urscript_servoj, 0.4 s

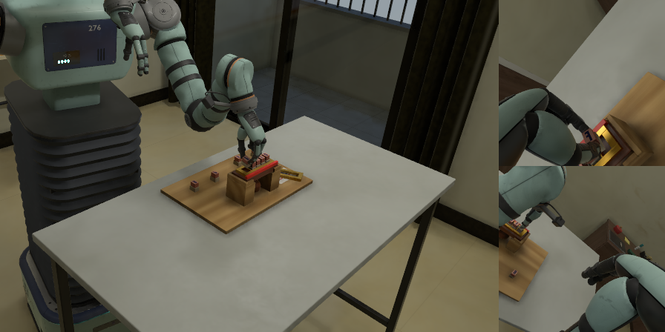R joints 131 35 -74 122 -130 116 -102, 339 50 1092, 0 0 -100, 100 0 0, 81, tips 13 -10 103, 18 89 104, 3 89 105. L joints 47 11 5 104 63 -152 81, 554 237 906, -17 -1 -99, -96 -24 16, 5, tips 13 -27 104, 13 -51 105, 6 -37 53. Torso joints 205. Camera 1392 -398 1489, -69 53 -50, 57 82 9
servoj([2.2878, 0.6032, -1.2861, 2.1341, -2.2608, 2.0188, -1.7827]) # right
rq_move(0) # right
set_thumb([0.013, -0.010, 0.103]) # right
set_index([0.018, 0.089, 0.104]) # right
set_middle([0.003, 0.089, 0.105]) # right
servoj([0.8231, 0.1998, 0.0929, 1.8116, 1.0986, -2.6573, 1.4093]) # left
rq_move(240) # left
set_thumb([0.013, -0.027, 0.104]) # left
set_index([0.013, -0.051, 0.105]) # left
set_middle([0.006, -0.037, 0.053]) # left
set_torso([0.205])

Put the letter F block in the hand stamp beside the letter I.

servoj([0.8125, 0.1940, 0.0862, 1.8007, 1.0790, -2.6570, 1.4267]) # left
rq_move(255) # left
set_thumb([0.014, -0.036, 0.101]) # left
set_index([0.014, -0.042, 0.102]) # left
set_middle([0.006, -0.037, 0.054]) # left
